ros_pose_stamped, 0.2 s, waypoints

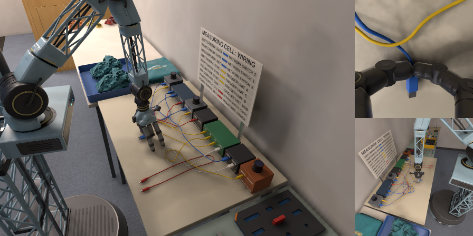R 491 154 10, 3 -5 -100, 40 -91 5, 0, tips 0 -13 158, 30 107 170, 0 7 160, -30 107 170. Base. Camera 413 -843 909, 19 76 -62, 97 -23 1
pose: {position: {x: 0.4909, y: 0.1537, z: 0.0103}, orientation: {x: 0.978, y: 0.206, z: 0.008, w: 0.026}}
gripper: {position: 0.0000}
thumb: {thumb_x: 0.0000, thumb_y: -0.0127, thumb_z: 0.1580}
index: {index_x: 0.0303, index_y: 0.1067, index_z: 0.1697}
middle: {middle_x: 0.0000, middle_y: 0.0074, middle_z: 0.1604}
ring: {ring_x: -0.0303, ring_y: 0.1073, ring_z: 0.1698}
base: {forward: 0.0000, left: 0.0000, turn_left: 0.000}

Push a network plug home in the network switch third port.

pose: {position: {x: 0.4903, y: 0.1541, z: 0.0332}, orientation: {x: 0.978, y: 0.206, z: 0.008, w: 0.026}}
thumb: {thumb_x: 0.0000, thumb_y: -0.0088, thumb_z: 0.1555}
index: {index_x: 0.0303, index_y: 0.0970, index_z: 0.1747}
middle: {middle_x: 0.0000, middle_y: 0.0014, middle_z: 0.1574}
ring: {ring_x: -0.0303, ring_y: 0.0992, ring_z: 0.1749}
base: {forward: 0.0000, left: 0.0000, turn_left: -0.001}
